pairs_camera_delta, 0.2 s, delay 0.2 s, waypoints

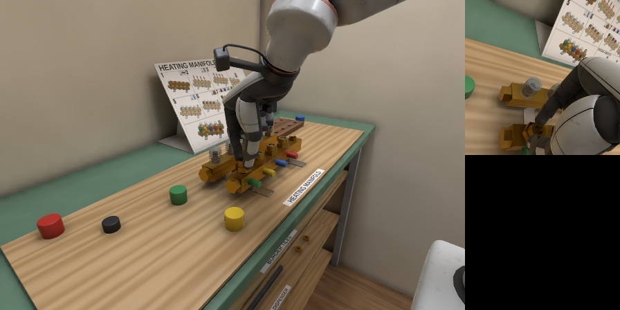R 23 5 539, 0 92 40, -40 -37 84, 6, tips 21 47 176, 22 86 179, 10 64 89, -14 61 79, -31 59 72. Base. Camera 321, -2 -91 -41

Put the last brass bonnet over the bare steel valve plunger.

position x=+0 y=+1 z=+0 rotation rx=+0.7 ry=+40.5 rz=+17.4 grip=-6 thumb thumb_x=+4 thumb_y=+19 thumb_z=-6 index index_x=+3 index_y=-21 index_z=-7 middle middle_x=+0 middle_y=+0 middle_z=+0 ring ring_x=+0 ring_y=+0 ring_z=-1 little little_x=+0 little_y=+0 little_z=+1 | base forward=+0 left=+0 turn_left=+0.0
